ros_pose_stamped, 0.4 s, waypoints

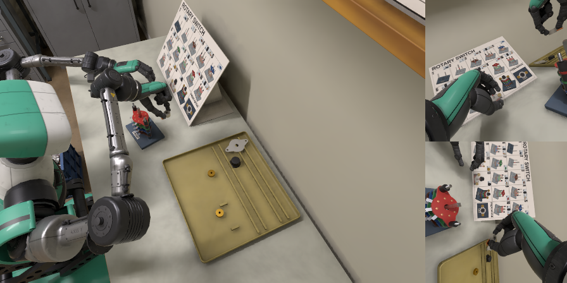R 562 -15 172, 34 -37 -87, 73 68 0, 7, tips 15 31 124, 16 61 125, 7 45 63, -10 43 56, -22 42 50. L 570 224 78, 50 -43 -75, -75 22 -63, 20, tips 15 -30 124, 21 -64 125, 4 -65 125, -12 -65 122, -27 -67 109. Base. Camera 432 -577 806, 27 51 -82, 89 -45 2
right_pose: {position: {x: 0.5620, y: -0.0153, z: 0.1715}, orientation: {x: 0.384, y: 0.886, z: -0.104, w: 0.238}}
right_gripper: {position: 0.0068}
right_thumb: {thumb_x: 0.0154, thumb_y: 0.0312, thumb_z: 0.1241}
right_index: {index_x: 0.0157, index_y: 0.0613, index_z: 0.1253}
right_middle: {middle_x: 0.0065, middle_y: 0.0446, middle_z: 0.0629}
right_ring: {ring_x: -0.0098, ring_y: 0.0429, ring_z: 0.0556}
right_little: {little_x: -0.0218, little_y: 0.0422, little_z: 0.0504}
left_pose: {position: {x: 0.5696, y: 0.2239, z: 0.0784}, orientation: {x: -0.524, y: 0.775, z: -0.342, w: 0.094}}
left_gripper: {position: 0.0197}
left_thumb: {thumb_x: 0.0148, thumb_y: -0.0295, thumb_z: 0.1243}
left_index: {index_x: 0.0210, index_y: -0.0639, index_z: 0.1252}
left_middle: {middle_x: 0.0041, middle_y: -0.0646, middle_z: 0.1249}
left_ring: {ring_x: -0.0124, ring_y: -0.0650, ring_z: 0.1217}
left_little: {little_x: -0.0274, little_y: -0.0671, little_z: 0.1093}
base: {forward: 0.0000, left: 0.0000, turn_left: 0.000}

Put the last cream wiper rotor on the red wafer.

right_pose: {position: {x: 0.5147, y: 0.0413, z: 0.1709}, orientation: {x: 0.486, y: 0.835, z: -0.131, w: 0.224}}
right_gripper: {position: 0.0000}
right_thumb: {thumb_x: 0.0170, thumb_y: 0.0421, thumb_z: 0.1210}
right_index: {index_x: 0.0167, index_y: 0.0503, index_z: 0.1223}
right_middle: {middle_x: 0.0065, middle_y: 0.0446, middle_z: 0.0631}
right_ring: {ring_x: -0.0099, ring_y: 0.0431, ring_z: 0.0553}
right_little: {little_x: -0.0214, little_y: 0.0417, little_z: 0.0507}
left_pose: {position: {x: 0.5693, y: 0.2239, z: 0.0781}, orientation: {x: -0.524, y: 0.775, z: -0.342, w: 0.094}}
left_gripper: {position: 0.0200}
left_thumb: {thumb_x: 0.0148, thumb_y: -0.0293, thumb_z: 0.1243}
left_index: {index_x: 0.0210, index_y: -0.0640, index_z: 0.1253}
left_middle: {middle_x: 0.0041, middle_y: -0.0641, middle_z: 0.1249}
left_ring: {ring_x: -0.0125, ring_y: -0.0652, ring_z: 0.1217}
base: {forward: -0.0001, left: 0.0000, turn_left: 0.000}
